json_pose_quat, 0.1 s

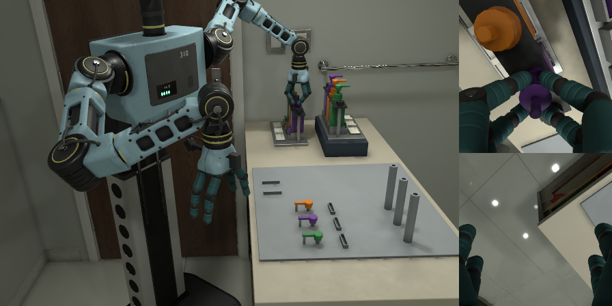R 471 -231 247, 0 0 -100, 0 100 0, 112, tips 19 -66 131, 19 66 131, -19 66 131, -19 -66 131. L 157 629 175, 0 -1 -100, 99 15 0, 6, tips 19 11 130, 19 -11 130, -19 -12 131, -19 11 131. Base. Camera 980 -804 720, -58 69 -43, 78 63 -4
{"right": {"position": [0.471, -0.231, 0.247], "rotation": [0.001, 0.000, -1.000, 0.001], "gripper": 0.112, "thumb": [0.019, -0.066, 0.131], "index": [0.019, 0.066, 0.131], "middle": [-0.019, 0.066, 0.131], "ring": [-0.019, -0.066, 0.131]}, "left": {"position": [0.157, 0.629, 0.175], "rotation": [0.001, 0.653, 0.758, -0.003], "gripper": 0.006, "thumb": [0.019, 0.011, 0.130], "index": [0.019, -0.011, 0.130], "middle": [-0.019, -0.012, 0.131], "ring": [-0.019, 0.011, 0.131]}, "base": [0.000, 0.000, 0.000]}

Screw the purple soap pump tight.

{"right": {"rotation": [0.001, 0.000, -1.000, 0.000]}, "left": {"position": [0.156, 0.629, 0.175], "rotation": [0.000, 0.739, 0.674, -0.002], "gripper": 0.000, "thumb": [0.019, 0.005, 0.127], "index": [0.019, 0.000, 0.125], "middle": [-0.019, -0.001, 0.126], "ring": [-0.019, -0.001, 0.125]}}
